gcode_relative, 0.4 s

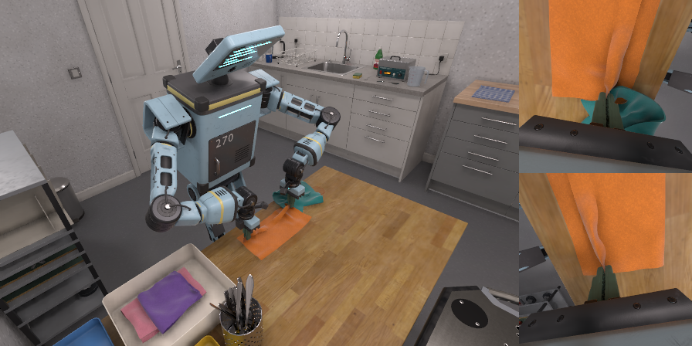R 299 -145 791, -5 0 -100, 100 -5 -5, 2. L 311 130 800, -5 0 -100, -100 5 5, 2. Base. Camera 957 -693 1651, -60 59 -54, 72 70 -4

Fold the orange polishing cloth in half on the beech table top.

T1 G91 G1 X-4.3 Y-1.2 Z-1.9 A-0.9 B-10.3 C0.1 S1.6
T2 G91 G1 X-4.3 Y2.5 Z-1.2 A-0.4 B-10.4 C0.0 S0.0
